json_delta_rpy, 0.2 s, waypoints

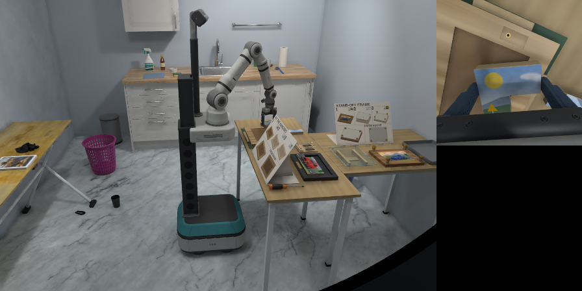R 467 192 894, -1 0 -100, 89 45 0, 99. Base. Camera -128 -2016 1802, 9 89 -44, 100 -10 0

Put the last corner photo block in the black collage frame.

{"arm": {"position": {"x": 81.4, "y": -155.4, "z": 2.3}, "rotation": {"roll": -0.2, "pitch": -0.4, "yaw": -40.1}, "grip": 0.81}, "base": {"forward": 0.3, "left": 0.0, "turn_left": 0.0}}
